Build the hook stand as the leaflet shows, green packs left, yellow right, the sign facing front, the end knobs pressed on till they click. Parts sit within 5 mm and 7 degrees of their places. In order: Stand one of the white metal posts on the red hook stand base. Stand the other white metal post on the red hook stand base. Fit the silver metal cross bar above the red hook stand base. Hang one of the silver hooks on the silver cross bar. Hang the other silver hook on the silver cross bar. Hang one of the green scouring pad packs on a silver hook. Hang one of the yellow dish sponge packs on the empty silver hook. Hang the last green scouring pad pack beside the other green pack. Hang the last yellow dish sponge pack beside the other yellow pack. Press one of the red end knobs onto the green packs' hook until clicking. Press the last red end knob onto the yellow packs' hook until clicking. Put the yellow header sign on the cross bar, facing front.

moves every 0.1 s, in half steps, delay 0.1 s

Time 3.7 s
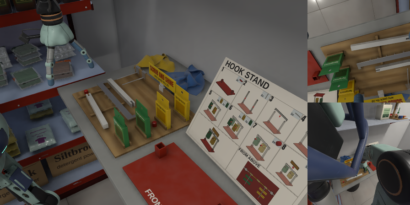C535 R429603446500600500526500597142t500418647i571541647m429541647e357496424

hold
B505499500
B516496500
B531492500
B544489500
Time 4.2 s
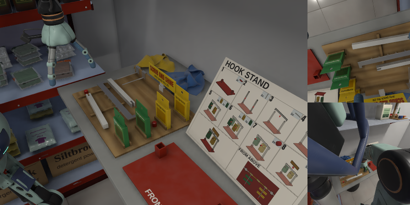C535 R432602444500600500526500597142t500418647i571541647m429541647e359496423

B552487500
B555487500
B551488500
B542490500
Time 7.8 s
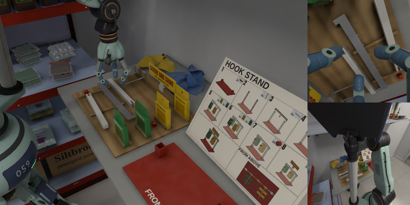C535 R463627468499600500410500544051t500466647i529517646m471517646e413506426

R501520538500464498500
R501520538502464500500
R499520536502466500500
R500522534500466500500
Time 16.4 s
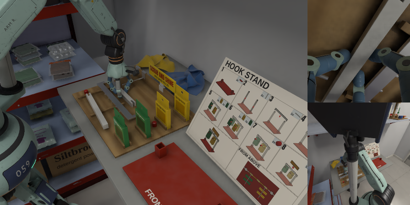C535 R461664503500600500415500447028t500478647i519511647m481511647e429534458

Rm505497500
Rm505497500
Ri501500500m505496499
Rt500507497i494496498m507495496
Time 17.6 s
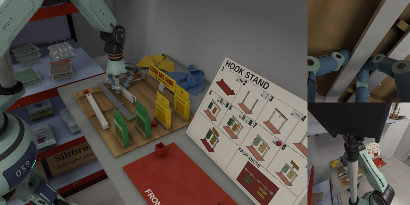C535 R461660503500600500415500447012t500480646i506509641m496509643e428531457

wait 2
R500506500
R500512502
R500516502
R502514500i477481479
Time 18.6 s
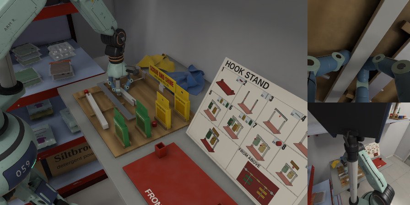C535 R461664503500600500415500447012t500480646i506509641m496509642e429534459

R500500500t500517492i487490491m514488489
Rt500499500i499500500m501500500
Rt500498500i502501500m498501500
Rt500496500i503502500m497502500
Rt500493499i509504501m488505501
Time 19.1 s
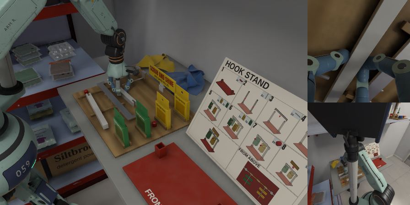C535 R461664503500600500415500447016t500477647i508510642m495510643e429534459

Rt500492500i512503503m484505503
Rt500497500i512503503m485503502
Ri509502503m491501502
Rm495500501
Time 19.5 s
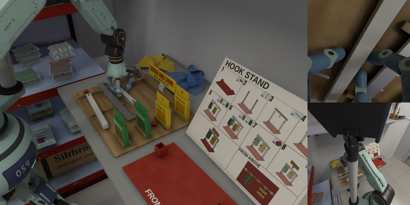C535 R461664503500600500415500447036t500470646i519513645m480515645e429534458

Ri503500501
hold
hold
R504500494500498500500i501500500
R507498487500496500500
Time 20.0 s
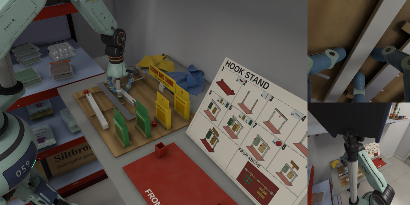C535 R461664503500600500415500447041t500471646i524514646m476515646e429534458

R507498489
hold
hold
hold
Rt500510500i492495500m508495500
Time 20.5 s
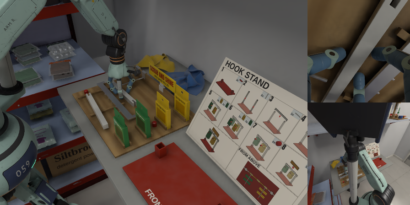C535 R462663501500600500416500446042t500471646i525514646m476515646e430533457

Rt500507498i491495497m509494497
Rt500503500i497499500m503498500
Ri498499500m502499500
Rt500513495i486492493m514491493
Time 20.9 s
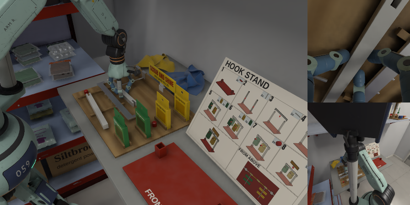C535 R462663501500600500416500446028t500476646i518511645m482511645e429533457

Rt500524488i472484482m528483482
Rt500530482i469481474m532480474
Rt500530482i480482482m521482481
Rt500529484i480483483m520483482
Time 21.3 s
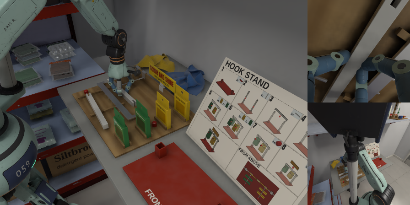C535 R462664502500600500416500446012t500479645i505509640m495509641e430533457

Rt500527485i482484484m519483483
Rt500526486i482484485m518484484
Rt500525487i484484486m517484485
Rt500524487i485485487m516485486
Rt500513495i492492494m508492494
Rt500501500i499500500m501500500
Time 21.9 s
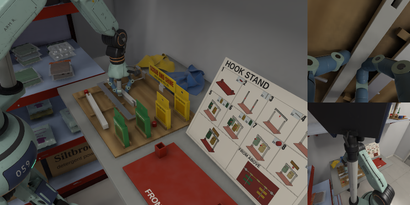C535 R462664502500600500416500446012t500479645i505509641m494509641e430533457

Rt500498500i502501500m498501500
Rt500496499i503502500m497502500
Rt500493500i509503502m490503502
Rt500493501i513504504m487504504
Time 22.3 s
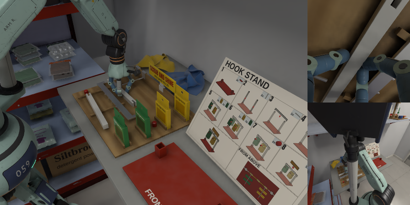C535 R462663501500600500416500446019t500475645i508511641m492511642e429533457

Rt500498501i513503504m487503504
Ri510502503m491502502
Rt500501500
Ri504500501m497500501
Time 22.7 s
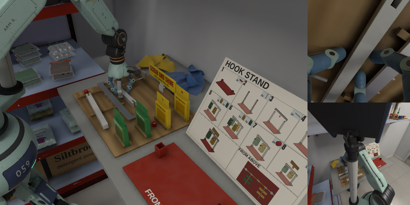C535 R462663502500600500416500446037t500471646i521514645m478514646e429533457

hold
hold
R498500498
R498502498
hold
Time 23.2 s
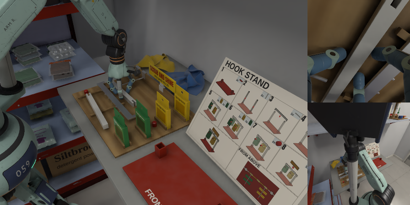C535 R462663501500600500416500446041t500471646i525514646m475515647e429533457

hold
hold
Rt500506502i495497501m505497501
hold
Rt500508501i494497501m506496500
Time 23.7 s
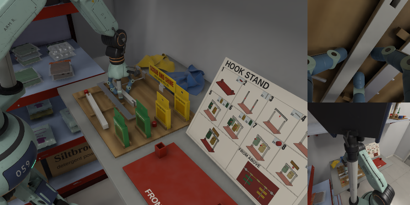C535 R462664501500600500416500446036t500474648i523513647m477513647e429533457

Rt500511498i495497499m505497499
Rt500513497i496498499
Rt500514495i495497498m505496498
Rt500516493i494494497m507493497
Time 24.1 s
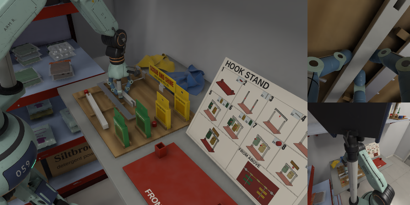C535 R462664501500600500416500446027t500482648i519513648m481513648e429533457

Rt500517492i493490497m507490497
Rt500518491i494488496m506488496
Rt500518490i494487495m506487495
Ri494487495
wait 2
R500494500
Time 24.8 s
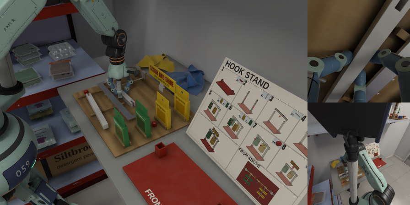C535 R462664501500600500416500446025t500482647i518513647m482513647e429533457

R498488500
R498482500
R500476500
R500472500
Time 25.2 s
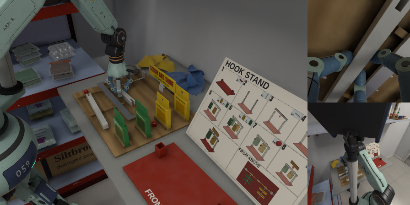C535 R461662501500600500416500446025t500482647i518513647m482513647e429532457

R500472500
R500474500
R500476502
R500478500
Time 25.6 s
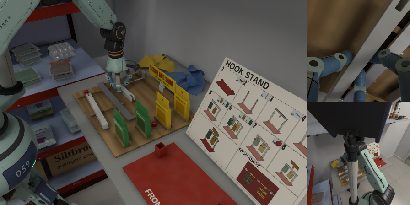C535 R462656501501600500416500446025t500482647i518513647m482513647e427529455

R500482500
R500490500
hold
R500498500
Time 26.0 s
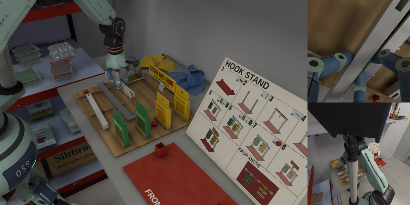C535 R461653501500600500416500446025t500482647i518513647m482513647e426527454

hold
R500496498
R501482492
R505464484498500498500
R508440475496500496500
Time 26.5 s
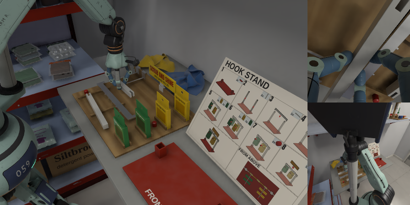C535 R462651501501600500416500446025t500482647i518513647m482513647e425526453

R512420469494500496500
R516410465492502497500
R517410461492502495500
R521420452489500493500
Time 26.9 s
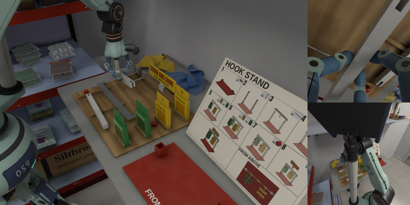C535 R465633493504600495416501446025t500482647i518513647m482513647e419515443

R522434444485500493500
R529444434481502491500
R533448428481502489500
R533450428481500489500
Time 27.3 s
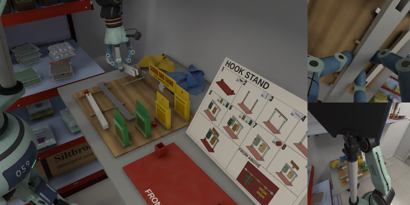C535 R470619480510598484415500447025t500482647i517513647m482513647e415509435

R533448428479500487500
R529446428479500487500
R527448428479500487500
R531460426479500487500
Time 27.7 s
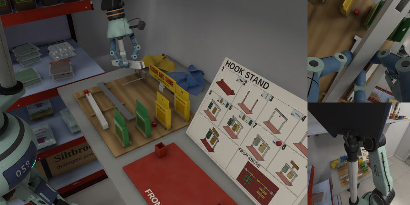C535 R477609466518594473415501447025t500482647i517513647m482513647e412506430

R537474423477500486500
R543486421475502486500
R545490421475500486500
R544490419475500484500
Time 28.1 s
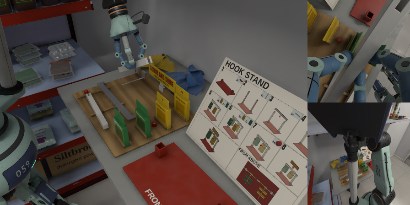C535 R485603449527587458415500447025t500482647i517513647m482513647e411505426

R542488417475500484500
R540488415475500486500
R542488415475500486500
R544492415475500484500
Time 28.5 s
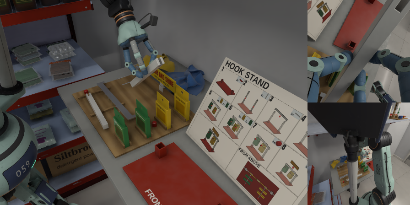C535 R494600431535575443415500447025t500482647i517513647m482513647e413506424

R546494415475500484500
R542494415475498484500
R538494415475498484500
R538498417475500484500
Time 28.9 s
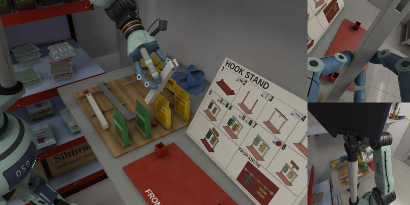C535 R505598409544557430415500447024t500482647i517513647m482513647e418508421

R541508421475500486500
R545522421475500486500
R545532423475500486500
R545536423475498486500
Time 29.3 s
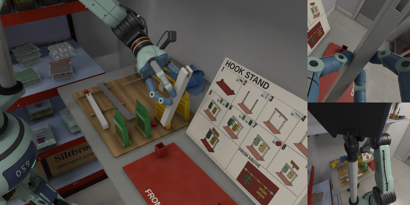C535 R513599394548541422415500447024t500482647i517513647m482513647e425512419

R549536420477498484500
R549536420477500484500
R548538418477500486500
R547542425477498488500
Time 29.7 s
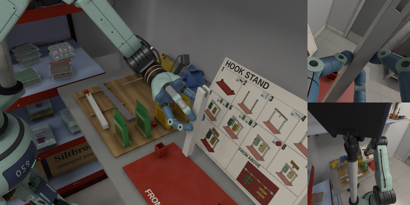C535 R525606374552518416415500447024t500482647i517513647m482513647e443527414

R541546429479498487500
R534546439483498489500
R525538456489498493500
R518530471494500496500
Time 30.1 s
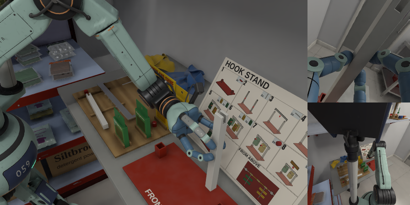C535 R532614362553504415415500447024t500482647i517513647m482513647e451538410

R513522481496500498500
R505512492
hold
hold
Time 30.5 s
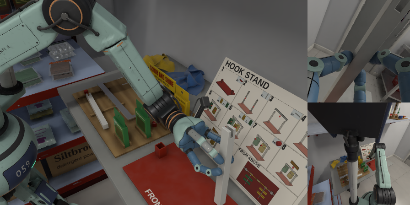C535 R535618357553500415415500447024t500482647i517513647m482513647e455545407

R500500500
hold
R502504498
R502508496
R502510496500500502500
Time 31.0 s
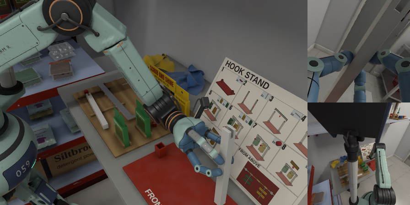C535 R535619357553500415415500447024t500482647i517513647m482513647e455546407

R502510496
R502510496
R504510494502502502500
hold
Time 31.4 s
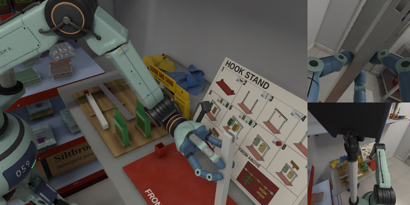C535 R536621356553501415415499447024t500482647i517513647m482513647e456547406

R500502500500500500500
hold
hold
R500500500
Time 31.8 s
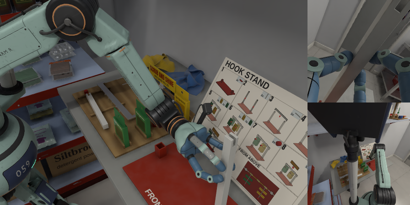C535 R536622355553502415415499447024t500482647i517513647m482513647e456548406

R500502500
R500504500
R500506502
R500508500
R500508498
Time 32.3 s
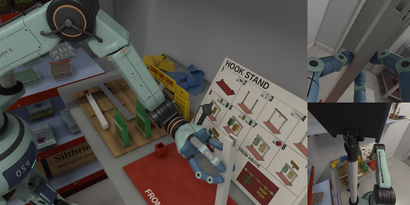C535 R536623355553502415415499447024t500482647i517513647m482513647e457549406

hold
hold
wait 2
R500502500
R500506500
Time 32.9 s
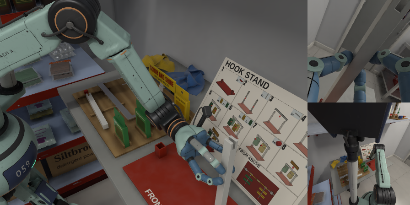C535 R536624355553502415415499447024t500482647i517513647m482513647e457549406

R500512500
R500518500
R500520502
R500520502
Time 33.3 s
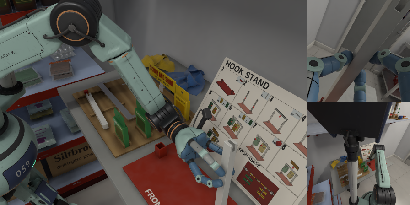C535 R536627355553502415415499447024t500482647i517513647m483513647e458551406

R500518502
R500520500
R502516500
R502510500
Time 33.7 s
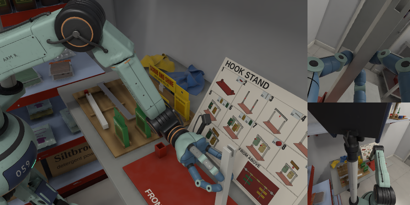C535 R536632355553502415415499447024t500482647i517513647m483513647e460556406

R500506500
R498506500
hold
hold
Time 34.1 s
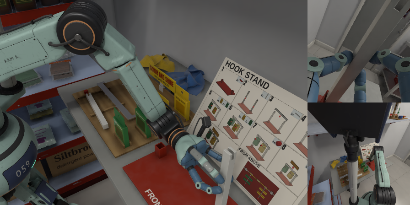C535 R536633355553501415415499447024t500482647i517513647m483513647e460556406

hold
R500504500
R500506500
R500504500
R500502500
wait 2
Rt500509496i497494498m503495498
Rt500501500i499500500m501500500
Rt500498500i502501500m498501500
Rt500496500i504502500m496501500
Rt500488499i510504500m490504500
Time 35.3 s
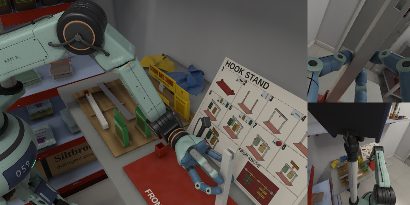C535 R536633355553501415415499447028t500480648i518514647m483514647e460556406

Rt500481498i515506499m482507499
Rt500487499i510503499m488504499
Rt500495500i505501500m495501500
hold
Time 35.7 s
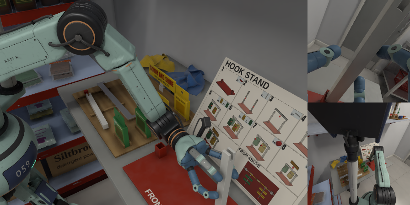C535 R536633355553502415415499447057t500463646i531519646m468519646e460557406

hold
hold
Rm500499500
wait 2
R493482509
R485464519
R474440532
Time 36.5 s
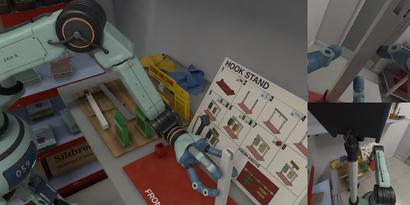C535 R535631357553502415415499447056t500464647i531519647m468518647e460555407

R465428545502502498500
R462440553511504491500
R462462555523506484500
R463478551529508480500
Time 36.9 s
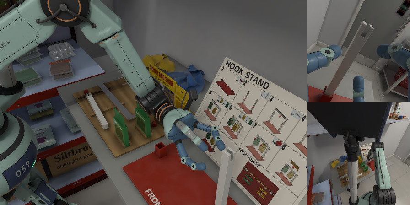C535 R527617368552506415414509449056t500464647i531518647m469518647e451538414

R467486544529508478500
R469490540530508476500
R469490540530508476500
R467490542531508478500
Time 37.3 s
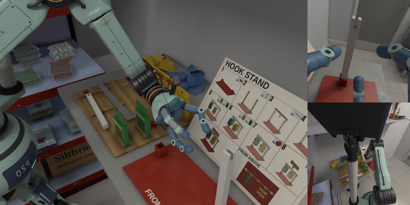C535 R521615376549515414415532457056t500464647i531518647m469518647e447532417

R467494544531508478500
R469494544531508478500
R471494542531510478500
R471496540529512478500
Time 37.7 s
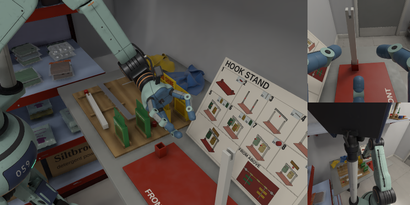C535 R513614387548527417422556474056t500464647i531518647m469518647e438524422

R469500540529514480500
R465500539529516480500
R463498541531516480500
R465500543531516480500
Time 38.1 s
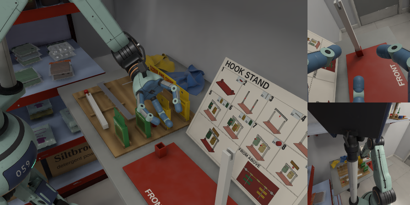C535 R506614394545537418429570493056t500464647i531518647m469518647e434520424

R467500540529516480500
R467500542529516480500
R465500543529516480500
R463498543529518480500
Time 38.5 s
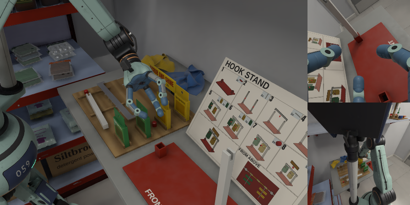C535 R497614405542549423443580520056t500464647i531518647m469518647e426514426

R463500543529518482500
R461502547529520482500
R461506547525522484500
R461506547525524484500
